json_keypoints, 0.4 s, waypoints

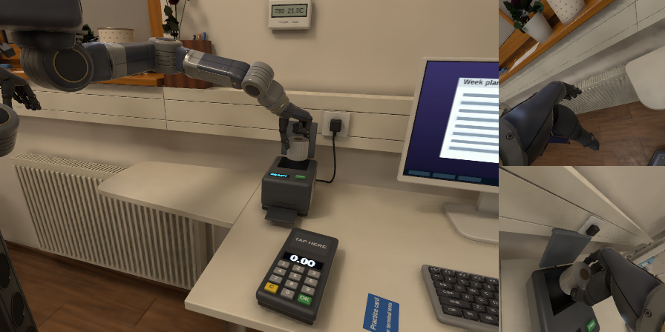R 17 -781 180, 0 -15 -99, 1 -99 15, 35, tips 16 18 124, 14 92 127, 6 44 63, -10 43 56, -22 42 51. L 420 -68 262, 2 -6 -100, -89 46 -5, 96, tips 15 12 123, 21 -106 124, 4 -106 125, -13 -107 122, -28 -104 102. Camera -646 -275 433, 82 -43 -37, -46 -89 1
{"right": {"points": [17.1, -762.5, 298.9, 16.8, -754.1, 176.1, 17.5, -808.2, 184.6], "thumb": [16.4, 18.5, 124.4], "index": [14.4, 92.1, 126.8], "middle": [6.3, 44.5, 63.1], "ring": [-10.2, 42.8, 56.1], "little": [-22.0, 42.0, 50.8]}, "left": {"points": [417.9, -59.9, 381.4, 368.6, -41.3, 259.0, 471.7, -94.1, 264.4], "thumb": [15.0, 12.0, 123.1], "index": [21.1, -105.6, 124.2], "middle": [4.0, -106.2, 125.3], "ring": [-12.6, -106.9, 121.5], "little": [-28.2, -104.4, 102.2]}}

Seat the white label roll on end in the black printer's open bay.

{"right": {"points": [18.9, -763.6, 247.8, 19.2, -759.0, 126.3, 19.9, -798.5, 131.3], "thumb": [16.3, 35.5, 120.8], "index": [15.3, 78.7, 128.1], "middle": [6.4, 44.6, 63.1], "ring": [-10.3, 43.1, 56.1], "little": [-21.6, 42.0, 50.6]}, "left": {"points": [417.7, -59.9, 381.5, 368.4, -41.4, 259.0, 471.6, -94.2, 264.5]}}
